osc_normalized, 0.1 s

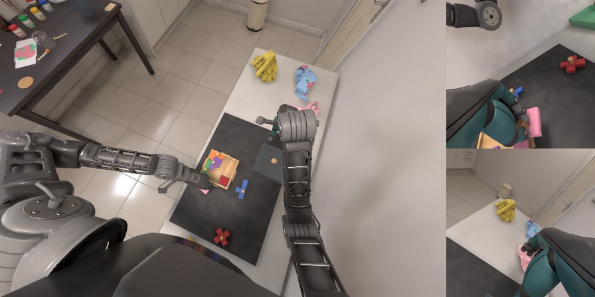R 527 -55 310, 0 0 -100, 100 0 0, 96, tips 15 -12 123, 21 106 124, 4 106 125, -13 107 122. L 215 131 110, 0 -5 -100, -14 99 -5, 7, tips 15 -35 125, 24 -57 126, 6 -57 126, -10 -41 60. Camera 207 21 824, 28 13 -95, 41 -91 0

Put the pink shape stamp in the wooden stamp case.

[0.000, 0.000, 0.000, 0.000, 0.000, 0.000, -1.00, 0.000, 0.000, 0.000, 0.000, 0.000, 0.000, 0.000, 0.000, 0.000, 0.000, 0.000, 0.000, 0.099, -0.025, -0.022, 0.000, 0.002, 0.068, 1.00, 0.000, 0.000, 0.000, 0.000, 0.000, 0.000, 0.000, 0.000, 0.000, 0.000, 0.000, 0.000]
